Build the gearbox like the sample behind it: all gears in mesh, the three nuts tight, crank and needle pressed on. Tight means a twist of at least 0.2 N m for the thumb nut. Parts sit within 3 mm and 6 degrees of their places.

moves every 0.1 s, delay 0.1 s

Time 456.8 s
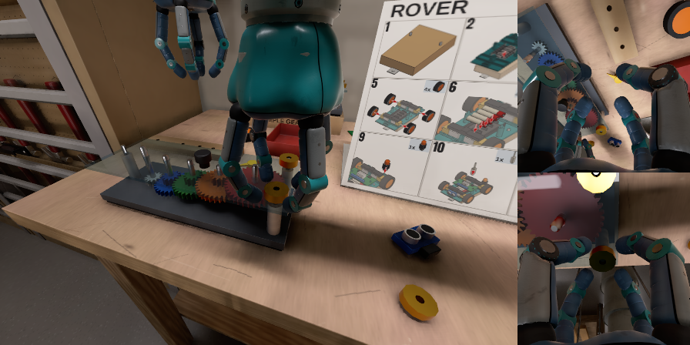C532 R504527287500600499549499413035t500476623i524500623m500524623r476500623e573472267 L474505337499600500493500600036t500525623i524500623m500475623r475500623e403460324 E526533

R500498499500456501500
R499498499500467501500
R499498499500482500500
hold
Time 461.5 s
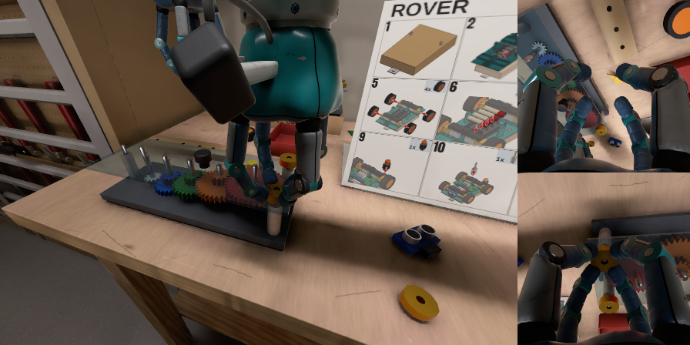C532 R504528288501600499470501595018t500484622i517500622m500515623r486500622e573477267 L474505337499600500493500600036t500525623i524500623m500475623r475500623e403460323 E526533

R499498498500526500500i465499473m502465472r533499473
R499497498500514500500i465499473m502465473r533499474
Ri465499473m502465472r533499473
R499498498500500500500i465499473m502465472r533499473
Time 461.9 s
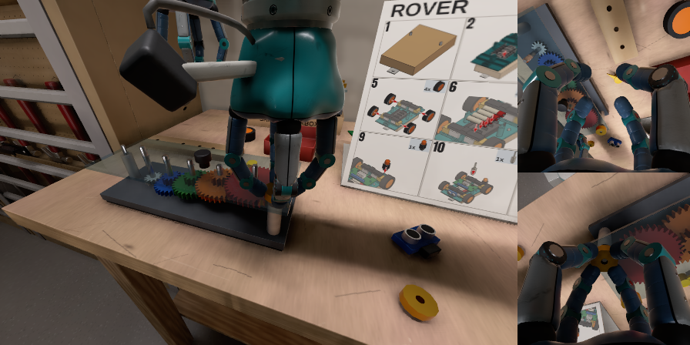C532 R504528288500600499501501600018t500484622i517500622m500515623r486500622e573479267 L474505337499600500493500600036t500525623i524500623m500475623r475500623e403460323 E526533

R499498498500500500500i465499473m502465472r533499473
Ri465499473m502465472r533499473
R499497498500501500500i465499473m502465473r533499474
R499497498500504500500i465499473m502465473r533499474
R499497498500509500500i465499473m502465472r533499473
R499497498500515500500i465499473m502465472r533499474
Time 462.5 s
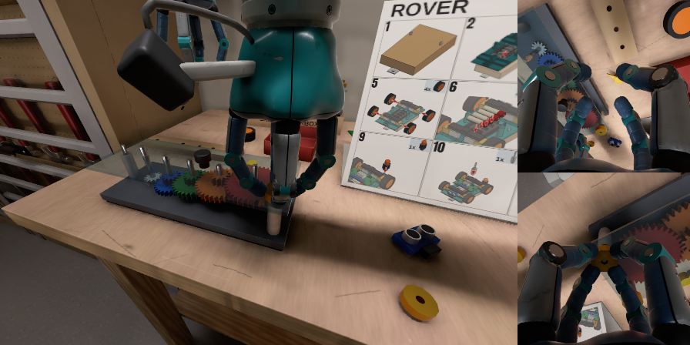C532 R504528287500600499505501600018t500484622i517500622m500515623r486500622e573479267 L474505337499600500493500600036t500525623i524500623m500475623r475500623e403460323 E526533

R499498498500518500500i465499473m502465472r533499474
R499498498500520500500i465499473m502465472r533499474
R499497498500521500500i465499473m502465472r533499474
R499497499500520500500i465499473m502465472r533499474
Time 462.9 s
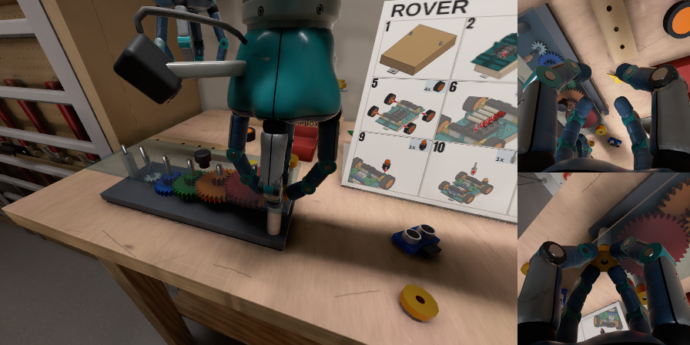C532 R504528287500600499530501596018t500484622i517500622m500515623r486500622e573480267 L474505337499600500493500600036t500525623i524500623m500475623r475500623e403460323 E526533

R499497499500520500500i465499473m502465472r533499474
R499497499500520500500i465499473m502465473r533499474e500498501
R499497499500520500500i465499473m502465473r533499474
R499497499500517500500i465499473m502465472r533499473
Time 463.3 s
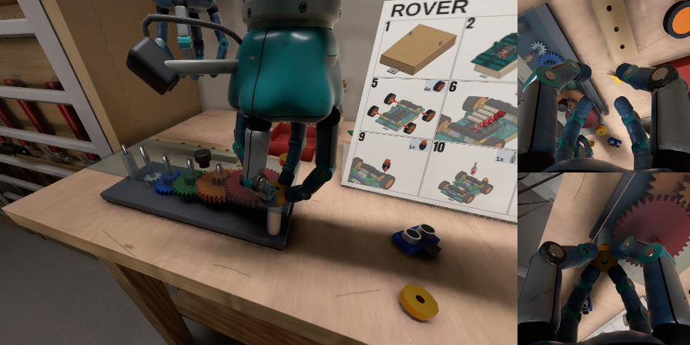C533 R506529287500600499557501582018t500484622i517500622m500515623r486500622e575481267 L476507337499600500492500600036t500525623i524500623m500475623r475500623e405461323 E526533

R499497499500512500500i465499473m502465472r533499473
R499497499500506500500i465498473m502465472r533498473
Ri465498473m502465473r533498474
Ri465498473m502465473r533498474
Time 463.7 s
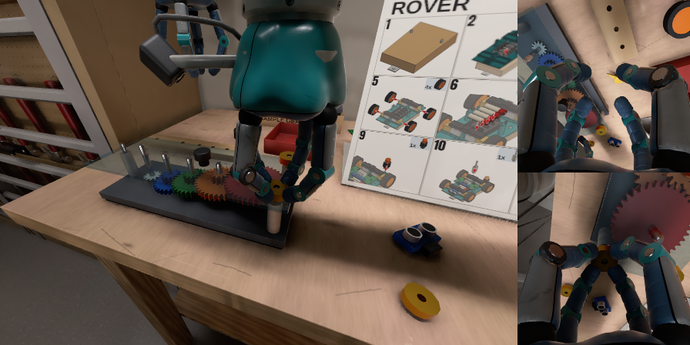C533 R506529287500600499571501570018t500484622i517500622m500515623r486500622e575481267 L476506337499600500492500600036t500525623i524500623m500475623r475500623e405461323 E526533

Ri465498473m502465473r533498474
R499497500500501500500i465498473m502465472r533498473
R500497500500505500500i465498473m502465472r533498473
R500498499500509500500i465498473m502465473r533498474
R499497499500513499500i465498473m502465473r533498474
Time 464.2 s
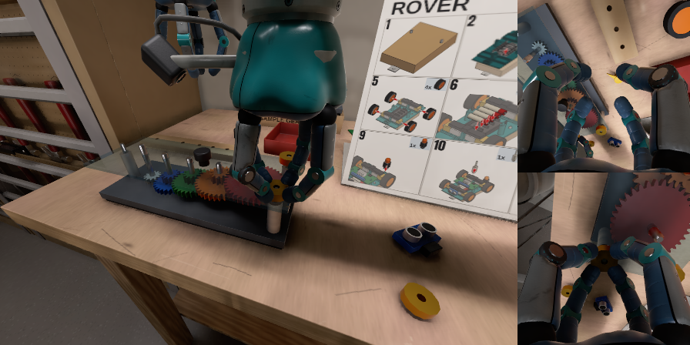C533 R506529287500600499573501568018t500484622i517500622m500515623r486500622e575481267 L476506337499600500492500600036t500525623i524500623m500475623r475500623e405461323 E526533

R499497499500516499500i465498473m502465473r533498474
R499497500500518500500i465498473m502465473r533498474
R499497500501518500500i465498473m502465473r533498474
R499498500501518500500i465498473m502465473r533498474
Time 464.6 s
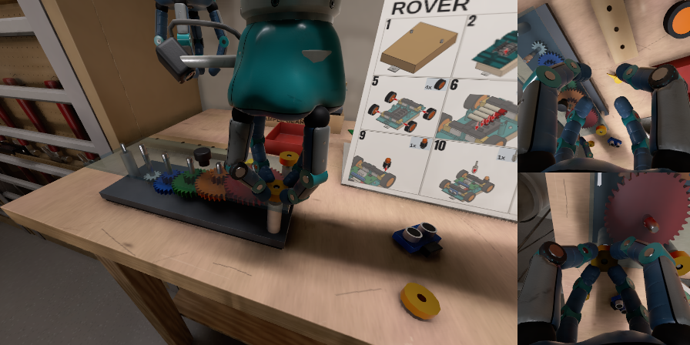C532 R504527287500600498587500549018t500484622i517500622m500515623r486500622e572481267 L474504337499600500493500600036t500525623i524500623m500475623r475500623e403459324 E526533

R499498500500518500500i465498473m502465473r533498474
R499497500500518500500i465498473m502465473r533498474
R499497500500518500500i465498473m502465473r533498474
R500497500500515500500i465498473m502465473r533498474
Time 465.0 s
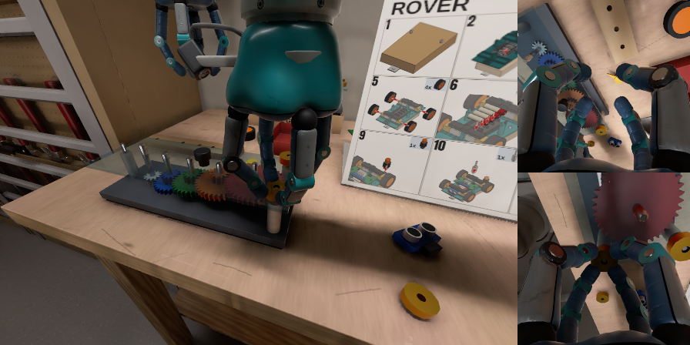C533 R506529287500600499597500525018t500484622i517500622m500515623r486500622e574483267 L476506337499600500492500600036t500525623i524500623m500475623r475500623e405461323 E526533

R500497500500511500500t501526482i465498473m502465472r533498474
R500497500500506500500t501526482i465498473m502465472r533498474
Ri465498473m502465473r533498474
Ri465498473m502465473r533498474
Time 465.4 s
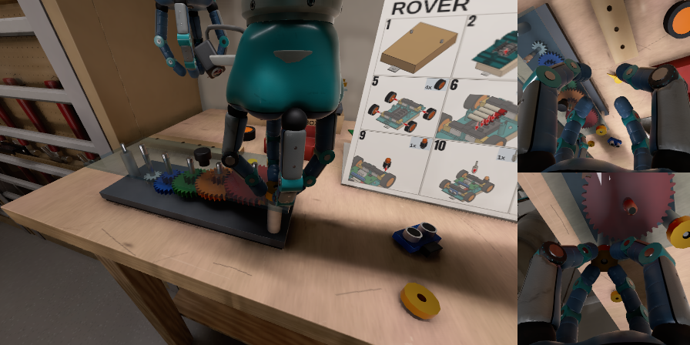C532 R504527287500600499600500508018t500484622i517500622m500515623r486500622e572483266 L474504337499600500493500600036t500525623i524500623m500475623r475500623e403459324 E526533

Ri465498473m502465473r533498474
Rt500520488i472498481m502472481r527498482
Rt500507496i489499495m501489495r510499495
Rt500499500i501500500m500501500r499500500
Rt500498500i502500500m500502500r498500500
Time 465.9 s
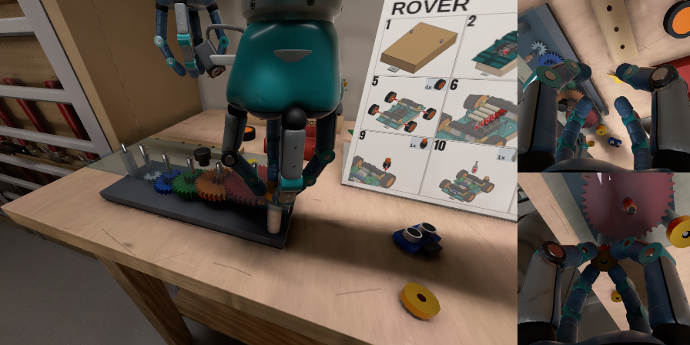C532 R504527287500600499600500507020t500482623i518500623m500516623r484500623e572483266 L474504337499600500493500600036t500525623i524500623m500475623r475500623e403459324 E526533

Rt500497500i503500500m500503500r498500500
Rt500497499i503500499m500503499r497500499
Rt500495500i504500500m500507499r494500499
Rt500497500m500506500r494500500
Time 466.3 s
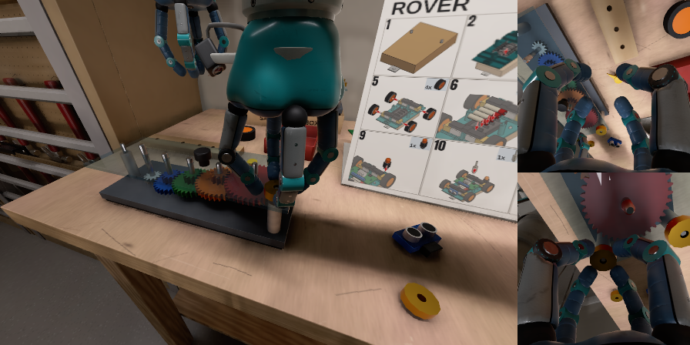C532 R504527287500600499600500507027t500479622i521500622m500519623r481500623e572482266 L474505337499600500493500600036t500525623i524500623m500475623r475500623e403459324 E526533

Ri503500501
hold
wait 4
R499499499500498499500
R499499499500489500500
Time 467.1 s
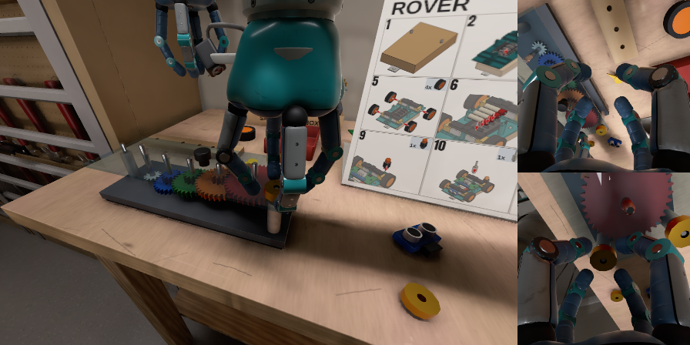C532 R504527287500600499600500507034t500476623i524500623m500524623r476500623e572482266 L474505337499600500493500600036t500525623i524500623m500475623r475500623e403459324 E526533

R500498499500477500500
R501498499500464500500
R499498499500455501500
R499498499500451501500
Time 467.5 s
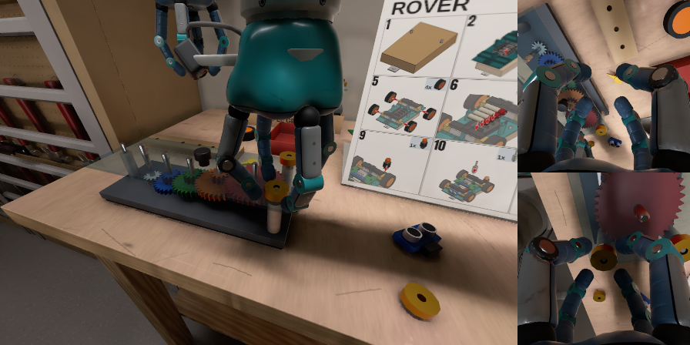C532 R504527287501600499592500539034t500476623i524500623m500524623r476500623e572481267 L474504337499600500493500600036t500525623i524500623m500475623r475500623e403459324 E526533

R500498500500450501500e501491501
R500498500500450500500
R499499499500450500500
R499499499500450501500
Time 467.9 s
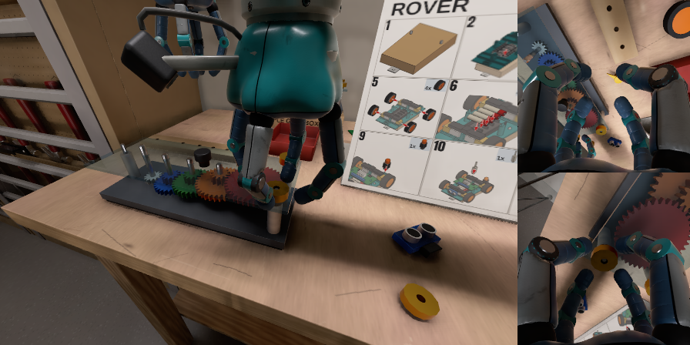C532 R504527287501600499541501591034t500476623i524500623m500524623r476500623e573479267 L474505337499600500493500600036t500525623i524500623m500475623r475500623e403459324 E526533

R500498499500450501500
R501498499500450500500
R500498499500451500500
R499498500500450501500
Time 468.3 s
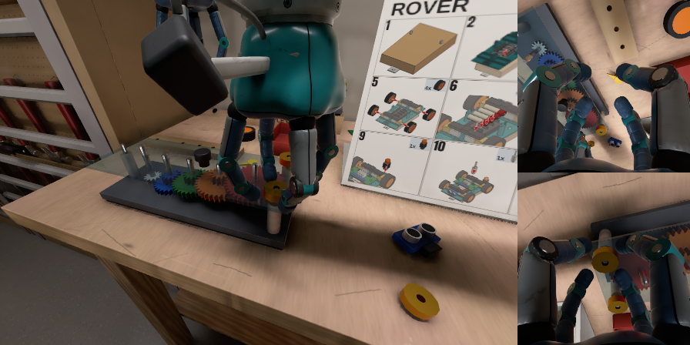C533 R506529287500600499467501594034t500476623i524500623m500524623r476500623e575479267 L476506337499600500492500600036t500525623i524500623m500475623r475500623e405461323 E526533

R499498500500450501500
R500498499500450500500
R500498499500450500500
R499498499500450500500
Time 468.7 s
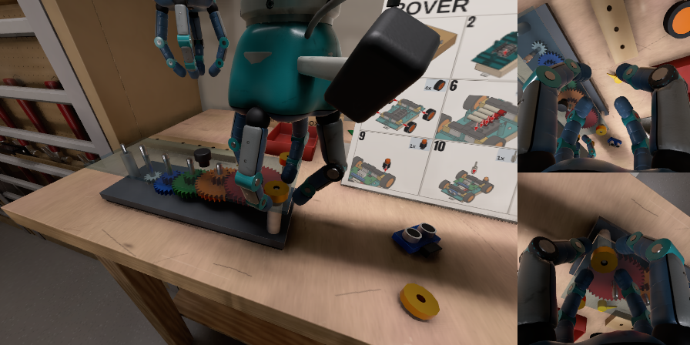C532 R504527287500600499412500547034t500476623i524500623m500524623r476500623e573476267 L474505337499600500493500600036t500525623i524500623m500475623r475500623e403460324 E526533

R499499499500452500500e499494501
R499499499500459500500
R499498499500469500500
R500498499500484500500
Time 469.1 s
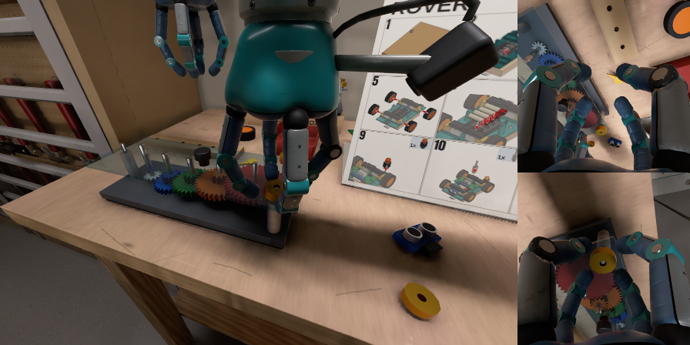C533 R504526286500600499402500479034t500476623i524500623m500524623r476500623e574472267 L475503336499600500493500600036t500525623i524500623m500475623r475500623e404458323 E526533

R500498499500495500500
hold
hold
Rt500504501i495500500m500495500r505500500
hold
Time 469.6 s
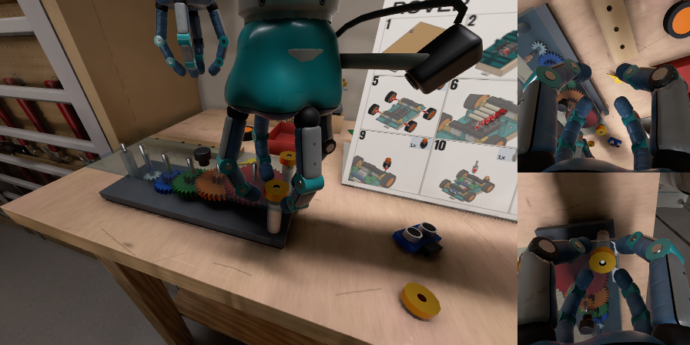C533 R504526286500600499406500465034t500476623i524500623m500524623r476500623e574472267 L475503337499600500493500600036t500525623i524500623m500475623r475500623e404458323 E526533

Rt500504500i494500500m500495500r505500500
Rt500506500i494500500m500495500r505500500
Ri494500500m500495500r505500500
Rt500500499i494500500m500495500r500500499
